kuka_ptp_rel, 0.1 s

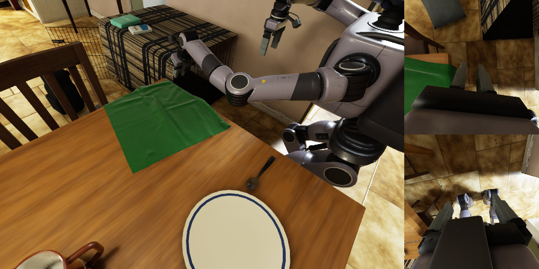R joints 103 6 -85 86 103 -97 81, 403 18 889, 0 0 -100, 0 -100 0, 94. L joints 72 39 -58 60 -113 74 1, 653 349 783, 44 -10 -89, -24 -97 0, 26. Torso joints 207. Camera 40 888 1278, 42 -51 -75, -73 -68 6

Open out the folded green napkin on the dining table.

L: PTP_REL {A1 0.91, A2 0.56, A3 0.03, A4 1.02, A5 -0.09, A6 1.62, A7 1.47}
